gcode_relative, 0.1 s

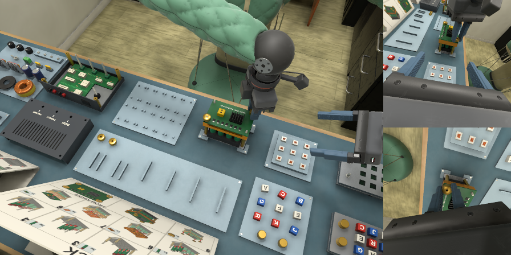R 693 211 94, 0 1 -100, 89 45 0, 20. L 727 373 137, 0 -91 -41, -100 0 0, 96. Base. Camera 1134 222 698, -47 -21 -86, -38 93 -1

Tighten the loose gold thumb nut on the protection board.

T1 G91 G1 X0.0 Y0.0 Z0.0 A0.1 B0.1 C-11.8 S0.0
